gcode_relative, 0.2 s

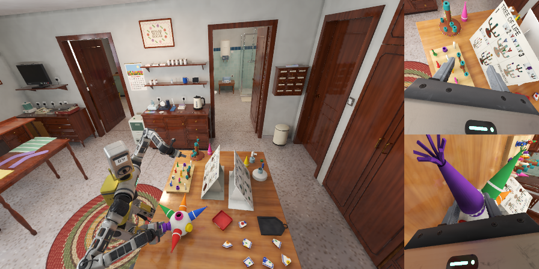R 300 -300 99, 38 65 -66, -4 73 69, 52. L 459 134 353, 50 50 -71, 70 -71 0, 74. Base. Camera 542 -973 1176, 8 86 -51, 99 -12 -6

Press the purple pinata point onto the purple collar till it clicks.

T1 G91 G1 X7.9 Y3.2 Z-2.9 A0.0 B0.0 C0.0 S41.9
